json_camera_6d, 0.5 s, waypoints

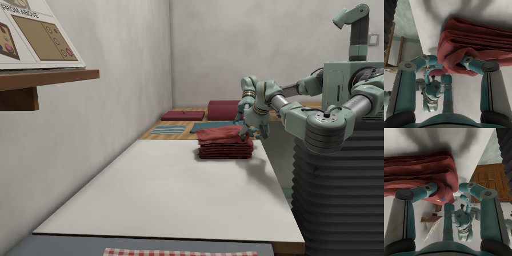R 229 -2 1386, -16 83 -54, 74 -26 -62, 50, tips 0 -33 146, 28 16 147, -28 16 147. L 223 19 1266, -11 56 82, -79 46 -42, 49, tips 0 33 147, 28 -16 147, -28 -16 147. Base. Camera 368, -2 -98 -20
{"right": {"position": [0.229, -0.002, 1.386], "rotation": [0.651, 0.498, 0.572, 0.741, -0.256, -0.620], "gripper": 0.050, "thumb": [0.000, -0.033, 0.146], "index": [0.028, 0.016, 0.147], "middle": [-0.028, 0.016, 0.147]}, "left": {"position": [0.223, 0.019, 1.266], "rotation": [0.609, 0.689, -0.393, -0.786, 0.458, -0.415], "gripper": 0.049, "thumb": [0.000, 0.033, 0.147], "index": [0.028, -0.016, 0.147], "middle": [-0.028, -0.016, 0.147]}, "base": [0.000, 0.000, 0.000]}

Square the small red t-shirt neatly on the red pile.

{"right": {"position": [0.230, 0.000, 1.378], "rotation": [0.651, 0.498, 0.573, 0.742, -0.257, -0.620], "gripper": 0.050, "thumb": [0.000, -0.033, 0.146], "index": [0.029, 0.016, 0.147], "middle": [-0.029, 0.016, 0.147]}, "left": {"position": [0.225, 0.017, 1.275], "rotation": [0.609, 0.690, -0.392, -0.786, 0.458, -0.415], "gripper": 0.050, "thumb": [0.000, 0.033, 0.147], "index": [0.028, -0.016, 0.147], "middle": [-0.028, -0.016, 0.147]}, "base": [0.000, 0.000, 0.000]}
